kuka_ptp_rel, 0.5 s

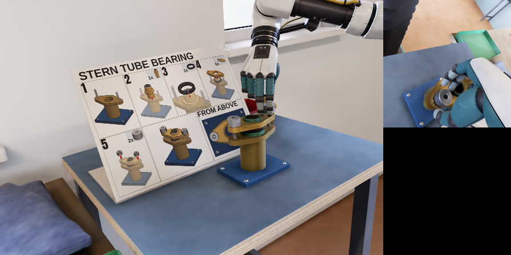R joints 10 46 100 85 -100 -74, 378 -350 146, 0 0 -100, -1 100 0, 41, tips 15 19 124, 24 75 126, 7 75 126, -10 41 66, -21 39 59. Torso joints 457. Base. Camera 245 401 383, 37 -86 -34, -93 -37 -9

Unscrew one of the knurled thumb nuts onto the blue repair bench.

PTP_REL {A1 -16.02, A2 12.36, A3 11.70, A4 -2.19, A5 30.97, A6 28.90}
GRIP(40.2)
